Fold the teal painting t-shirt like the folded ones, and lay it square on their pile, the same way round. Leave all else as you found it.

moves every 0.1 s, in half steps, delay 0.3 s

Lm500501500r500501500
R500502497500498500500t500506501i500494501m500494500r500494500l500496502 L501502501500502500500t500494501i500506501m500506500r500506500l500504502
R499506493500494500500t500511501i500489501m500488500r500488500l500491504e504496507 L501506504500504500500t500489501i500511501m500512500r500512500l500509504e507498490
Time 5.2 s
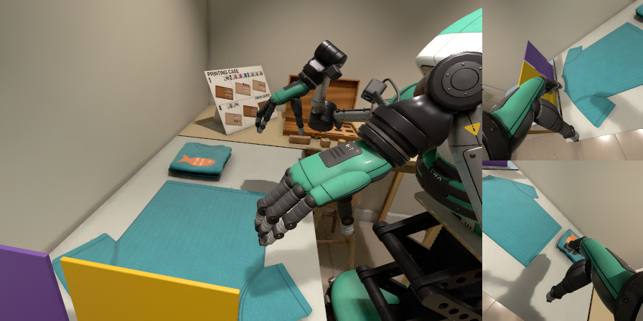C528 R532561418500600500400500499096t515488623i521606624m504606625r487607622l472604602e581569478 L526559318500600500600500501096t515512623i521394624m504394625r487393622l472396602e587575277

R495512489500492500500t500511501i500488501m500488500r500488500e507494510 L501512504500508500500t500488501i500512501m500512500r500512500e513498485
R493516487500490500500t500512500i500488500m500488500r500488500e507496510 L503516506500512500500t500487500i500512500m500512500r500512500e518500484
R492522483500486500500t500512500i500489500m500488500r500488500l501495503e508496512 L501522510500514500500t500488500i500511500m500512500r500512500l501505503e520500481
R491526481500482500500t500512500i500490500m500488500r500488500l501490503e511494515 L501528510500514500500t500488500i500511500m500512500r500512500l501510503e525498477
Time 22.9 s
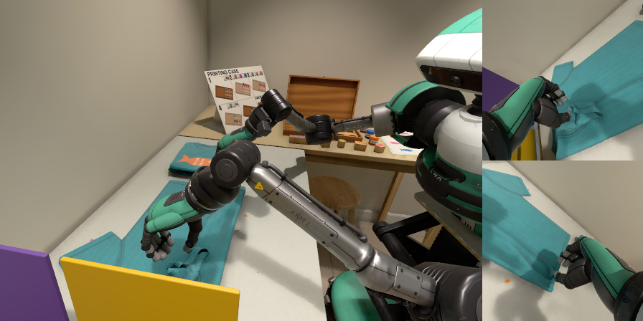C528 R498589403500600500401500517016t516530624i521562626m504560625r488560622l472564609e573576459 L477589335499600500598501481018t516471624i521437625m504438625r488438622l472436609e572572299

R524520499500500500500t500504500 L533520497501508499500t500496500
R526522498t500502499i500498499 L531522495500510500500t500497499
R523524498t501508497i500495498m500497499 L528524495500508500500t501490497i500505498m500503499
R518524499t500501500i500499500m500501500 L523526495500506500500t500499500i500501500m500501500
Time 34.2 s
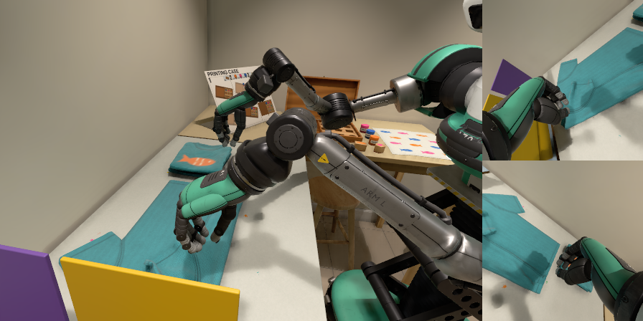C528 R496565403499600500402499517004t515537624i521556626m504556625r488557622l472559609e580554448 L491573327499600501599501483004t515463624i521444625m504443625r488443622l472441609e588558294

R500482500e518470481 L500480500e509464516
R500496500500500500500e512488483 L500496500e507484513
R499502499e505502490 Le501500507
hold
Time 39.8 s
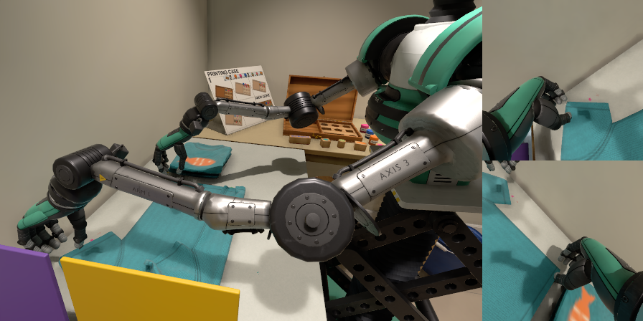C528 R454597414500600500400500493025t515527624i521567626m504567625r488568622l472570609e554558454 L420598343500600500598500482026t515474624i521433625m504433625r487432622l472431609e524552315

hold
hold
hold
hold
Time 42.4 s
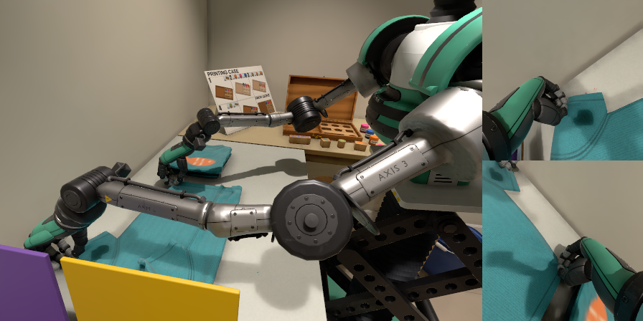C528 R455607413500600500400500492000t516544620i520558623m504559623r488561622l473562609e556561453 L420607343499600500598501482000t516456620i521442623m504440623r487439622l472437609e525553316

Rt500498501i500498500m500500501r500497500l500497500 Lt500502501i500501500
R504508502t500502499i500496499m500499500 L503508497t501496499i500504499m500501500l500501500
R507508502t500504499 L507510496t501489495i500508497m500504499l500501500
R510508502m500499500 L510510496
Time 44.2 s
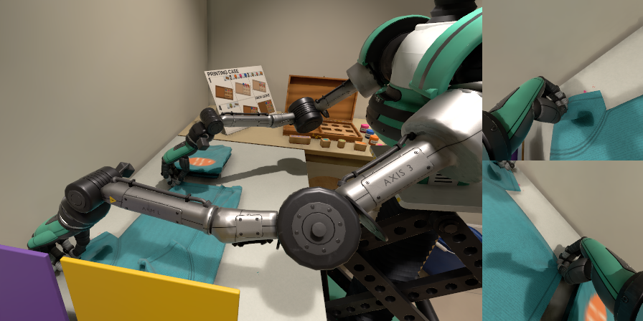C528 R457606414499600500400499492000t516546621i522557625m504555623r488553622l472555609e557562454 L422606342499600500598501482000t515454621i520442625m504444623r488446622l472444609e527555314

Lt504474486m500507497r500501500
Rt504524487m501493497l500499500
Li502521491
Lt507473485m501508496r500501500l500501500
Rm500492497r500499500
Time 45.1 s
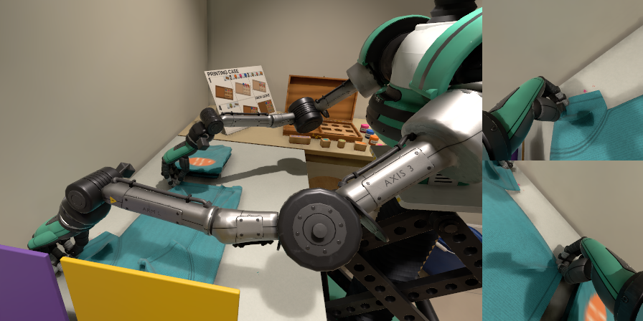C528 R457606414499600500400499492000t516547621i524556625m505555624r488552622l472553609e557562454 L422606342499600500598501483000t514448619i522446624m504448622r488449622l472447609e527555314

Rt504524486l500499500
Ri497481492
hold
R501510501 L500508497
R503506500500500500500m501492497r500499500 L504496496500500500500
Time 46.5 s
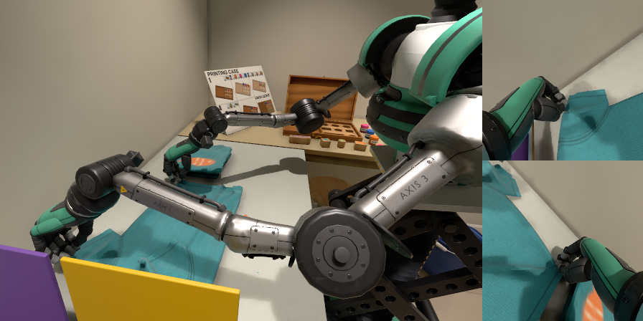C528 R458604413496600500400496492000t515547621i525553625m504554625r488550622l472552609e559563456 L425599341495600501598505483000t514450621i520443626m504447624r487450622l472448609e531558308

Lt504477488i498520492m501507497
R500496500t503518490i494488494m501494497r500504500l499503501 Lt503485492i499514494m501503498r500496500l499496500
R500494500500500497500t501497499i493503499m500506499r499514501l498511501 L497500503499500499500t501507500i500496499m500492500r500489500l499492501
R500492500500498494500t500476503i494519501m500516500r500525502l499519501 L496498504500500497500t501525503i499484499m500478502r500479500l499482501
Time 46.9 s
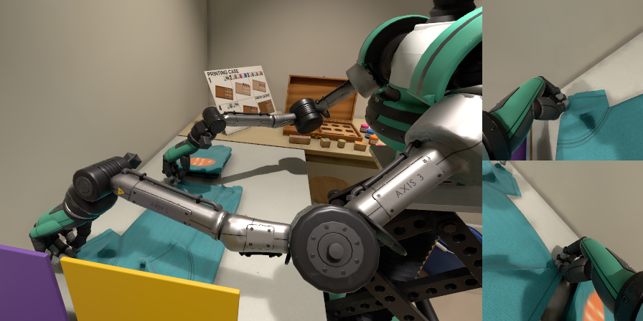C528 R457605413496600500400496492000t516548621i528552625m504555625r488549622l472551609e559563455 L424600341495600501598505483000t514449621i522445626m504448624r487450622l473448609e530557309

R499488499t501470504i497520501m500513500r500518500l501518500 L494496503500500497500t500532504i499484500m500482501l500484500
R497486497500500497500t501474503i498518501m500514501r501508498l501511499 L494498503499502496500i499485500m500486500r500491499
R494486497500500497500t500489501i499508500m500507501r500504498l502508499 L496496504499502496500i499493500r500494500l501492499
R493490498t500498500i500502499l501505499 L497496503500500497500
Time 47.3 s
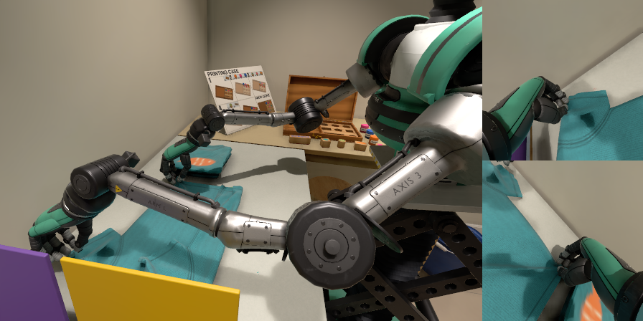C528 R457603414499600500400499491014t515535623i522563625m504565624r487568624l471566610e558562455 L424599342497600500599503483013t515463623i522436625m504434626r487434622l471434610e530557310

R493492498i500499500 L499498501500500497500r500497500
hold
hold
L500500500
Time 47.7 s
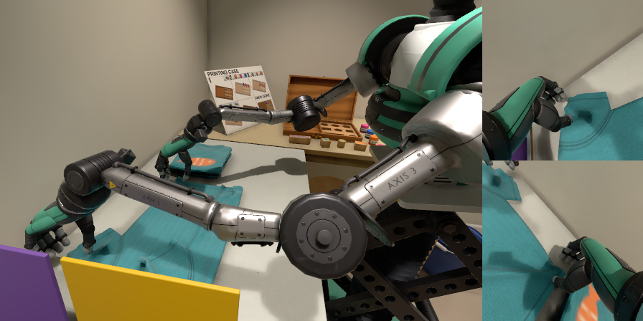C528 R456601413500600500400500491041t515519624i521575625m504575626r487574621l473577609e556560454 L423599342499600500598501483040t515481625i521426625m504426625r487425622l472424609e528555312

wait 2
R500500503500502503500 L501500501501506501500
R503502506500504506500 L504502502501514504500
R505504506500506506500 L504508502501518507500
R506508503500506506500 L504512502501522507500
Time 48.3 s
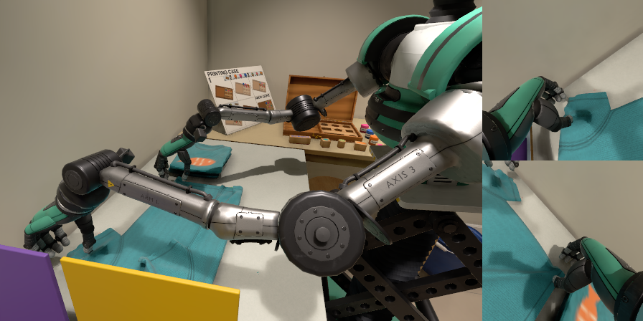C528 R456600413500600500400500491040t515519624i521574626m504575626r487575621l473577609e556560454 L423599342500600500598500482040t515481625i521426625m504426625r487425621l473423609e527554312

R504510504500504506500 L506516503501522504500
R504512504 L503516503503518503500
R504512504500502500500 L500516503501514501500
R503514503 L500516503500512500500
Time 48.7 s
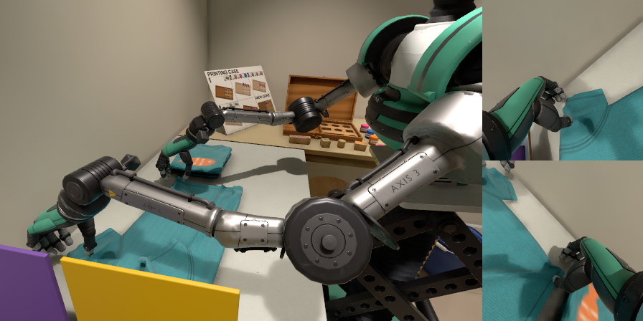C528 R456601414496600500400496495040t515519624i521574626m504575626r487575621l473577609e558562455 L423600343496600501595504470040t515481625i521426625m504426625r487425621l473423609e529556310

R501510501 L501512501
R500504500
hold
hold
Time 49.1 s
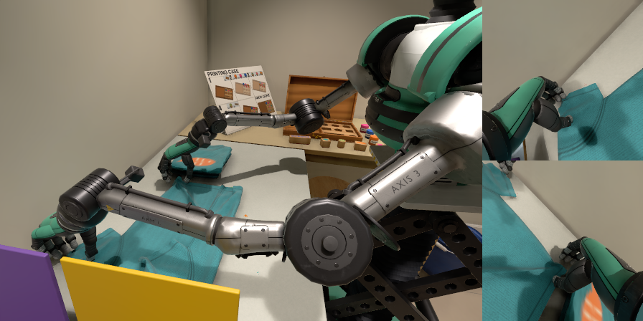C528 R457604415495600500400495497040t515519624i521574626m504575626r487575621l473577609e559563455 L423604344495600502591505459040t515481625i521426625m504426625r487425621l473423609e529556310

L500500500
R500502500 L500504500
R500508500 L500508500
R500510500 L500510500
R500510500 L500508500
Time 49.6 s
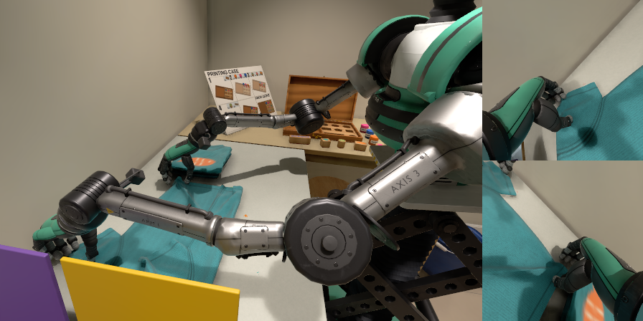C528 R457605415495600500400495497040t515519624i521574626m504575626r487575621l473577609e559563455 L424605344495600502591506458040t515481625i521426625m504426625r487425621l473423609e529556310

L500510500
hold
hold
R501510501t500503501i500495500m500495500r500496500l500496500 Lt501495500i500504500m500504500r500504500l500503500
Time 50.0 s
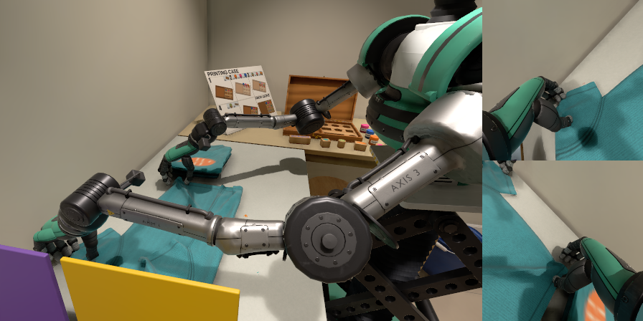C528 R457606415495600500400495497040t515519624i521574626m504575626r487575621l473577609e559563455 L424606344495600502591506458040t515481624i521426625m504426625r487425621l473423609e528556311

R504510502t500504501r500495500l500495500 L503510497i500505500m500505500r500505500l500504500
R506510500t501502500i500499500m500499500l500495500 L507512496t501496500i500502500m500501500r500506500l500506500
Rt501510498i500495499m500497499r500493500l500493500 Lt502482496i500508498m500503499r500505500l500506500
Rt501500500i500499500m500499500r500499500l500499500 Lt503472491i499514496m500507498r500504500
Rt501506499i500496499m500497499r500496500l500496500 Lr500503500l500503500
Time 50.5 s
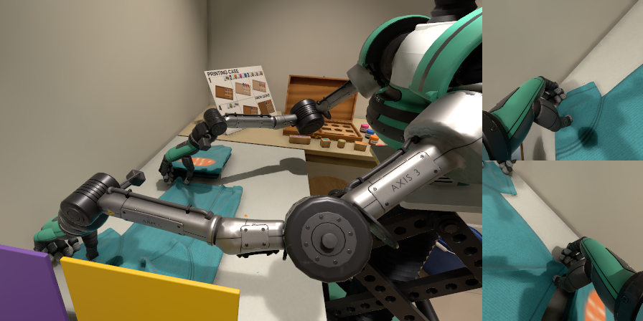C528 R457606415495600500400495497034t514521625i521570626m504571626r487571621l472574609e559563455 L424606344495600502591506458035t515479624i521429626m504429625r487428621l472426609e529556311

Rt501508499i500496499m500497499r500497500l500497500 Lt501490497i500506499r500504500l500503500
Rt501507499l500496500 Lt499503503i500501501m500501501r500504500l500504500
R500508503t501506499i500497500r500498500 Lm500501501r500504500l500504500
R503508503t502515496i500492498m500495499r500498500l500498500 L503506497t500496499i500505499m500504500r500503500l500504500
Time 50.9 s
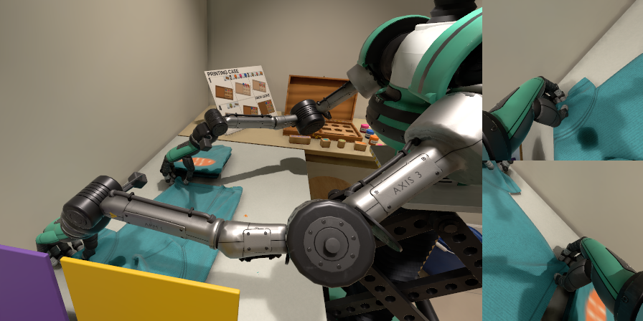C528 R458606415495600500400495497028t514525624i521568625m504569625r487567621l472569609e560564455 L424607343495600502591506458004t517456618i520440623m504435623r487434621l472432609e529557310

R506508503t503526490i500486496m501492498r500498500 L507508496t500497499i500504499r500504500l500504500
R504506502t503523490i500486495m501492498r500497500l500497500 L507508496t500501501i500502500m500502500
Rt501514494i500490497m500494499r500496500l500496500 Lt499504502i500501501
Rt500507498i499492498m500497500l500496500 Lt499505502i500500501m500500501r500501500
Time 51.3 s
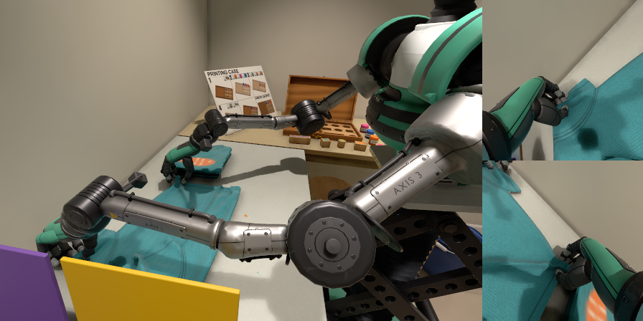C528 R458606415495600500400495497013t516536622i521562624m504565624r487563621l472565609e560564455 L425607343494600502591506458005t516458621i520440624m504437624r487439622l472437609e530557310

Rt500502500i499494499r500497500l500497500 Lt499505502r500501500l500501500
Rt499499501i499496499m500499500r500497500l500497500 Lr500502500l500502500
Rt499497502i500497500m500499501r500497500l500497500 Lt500504501
R501506501t500500501i500495499m500499500 L503510497t500501501i500501500m500501500
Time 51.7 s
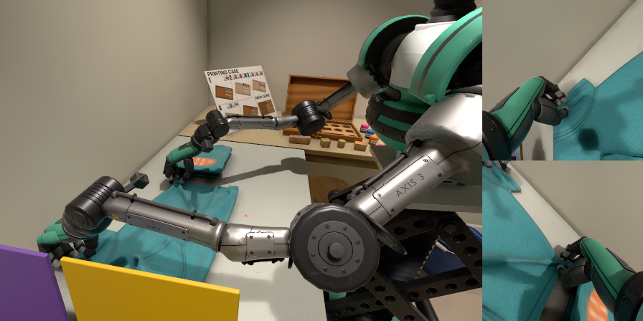C528 R459607415495600500400495497001t517543620i521560624m504560624r487559621l472561609e561564456 L425606343494600503591506458006t516460622i520440625m504438624r487442622l472440609e530557309

R504506502t500507498i500492498m500496499 L507512496t500496499i500504499m500503499
R507508502r500499500l500498500 L509512495t501490497i500507498m500504499
Rt500504499 Lt501492497m500504499r500501500l500501500
Rt500502500i500493499m500498500r500499500 Lt500495498
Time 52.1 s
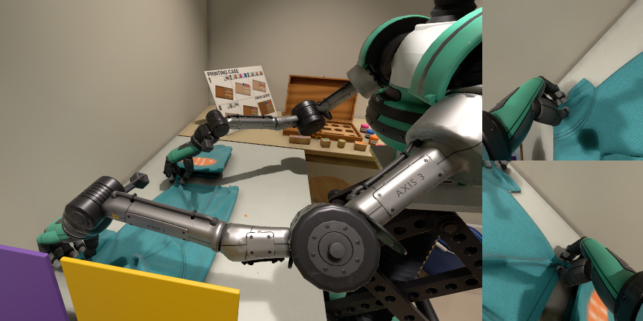C528 R459607415494600500400494497002t516542621i521559625m504560625r487556621l472558609e561564456 L425606343494600503591506458007t516461623i520440625m504438625r487443622l472441609e530557309

Rt499500500i500494499r500499500 Lt500497499i500504499m500502500r500501500
Rt499499501i500495499r500498500l500499500 Lt500499500r500501500
Rt499498501l500498500 Lt500500501i500503500m500501500l500501500
Rt499497501i500497499m500499500 Lt500501501i500502500r500501500
Rt499502499i499494498m500498499r500499500 Lt500495498i500505498m500503499r500501500
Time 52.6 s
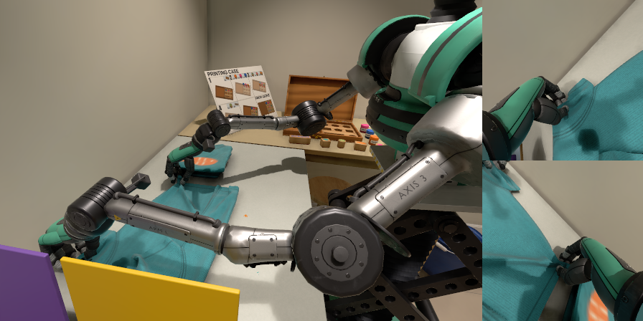C528 R459606415494600500400494497002t517542622i521559626m504558625r487554621l472556609e561565456 L426606343494600503591507458003t516459622i521442625m504441625r487445622l472442609e531558308

R503510500t501514495i499488496m500494498 L507512496t502483493i500512496m500506498r500502500l501502500
R506510500t503525488i499482492m500491496 Lt503472485i499518492m501510496
Rt503527486i499480491m501491496
R503512500i498479491m501491496r500499500l500499500 L503512497t503472485i499519492
Rt502526486 Lm500509496
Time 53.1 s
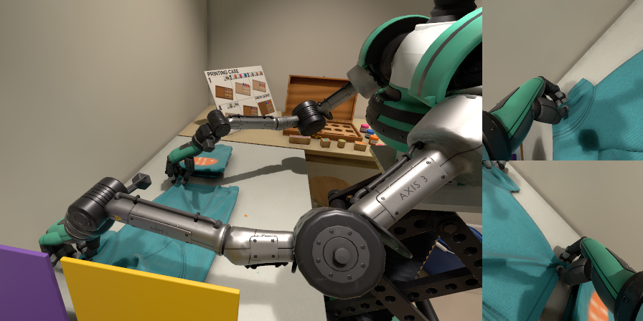C528 R459606415494600500400494497000t516542622i521559626m504557625r487552621l473554609e561565456 L427606342494600503591507458001t516458622i521442625m504442625r487446622l472444609e531558308

Ri498478491m500490496l500499500
Rt504526486r500499500l500499500 Li499520492m500510496r500501500l500501500
Ri503477491
Rt504527486m501491496r500499500l500499500 Lt503472485
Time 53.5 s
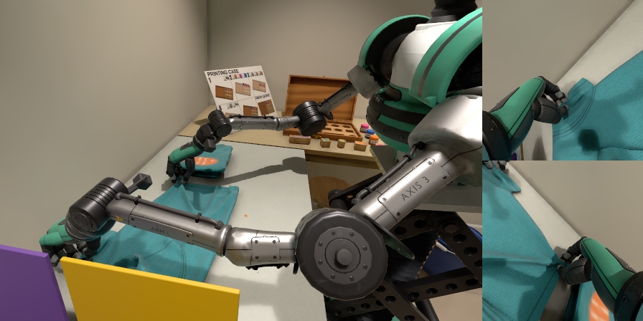C528 R460606414494600500400494496000t515544622i517559626m504556625r487552621l473554609e562565456 L427606342494600503591507458000t516457622i521442625m504442625r487447622l473445609e532558308

Lr500501500
R501512499t502527485i498477490m501491496r500499500l500499500 Li499520491
Lt504471484l500501500
Rt502528485 Lt503471484m501510495
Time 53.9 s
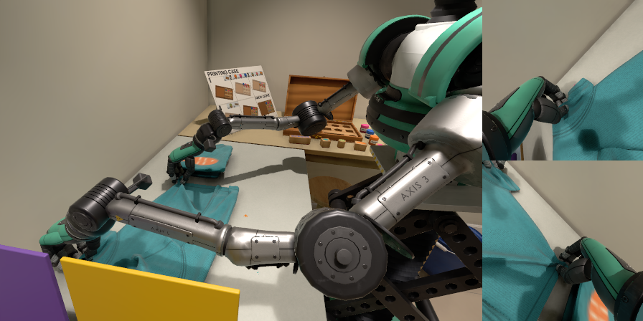C528 R460606415494600500400494497000t518544622i522559626m504555625r487551622l473553609e562565456 L427606342494600503591507458000t516457622i521442625m504442625r487448622l473446609e532558308

Li494519492
Ri497476490m500491495
Rr500499500l500499500
Rm500490495 Lm500510496
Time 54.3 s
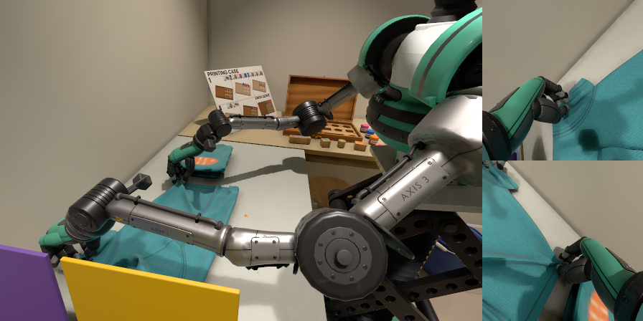C528 R460606415494600500400494497000t518544622i522559626m505555625r487550622l473552609e562565456 L427606342494600503591507458000t517457622i526444625m505442625r487448622l473447609e532558308

hold
Li498520491
Lt505471484m500510495r500501500
hold
L501512499t504471484i493517492m500511495
Li493515493l500501500
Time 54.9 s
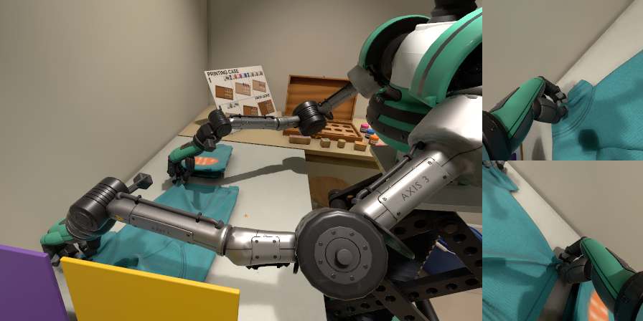C528 R460606415494600500400494497000t518544622i522559627m504553624r487549621l473551609e562565456 L427606342494600503591507458000t515457622i523444625m504443625r487448622l473447609e532558308

Li495517493
Lt508472485i499519492
hold
Lt510471485r500501500
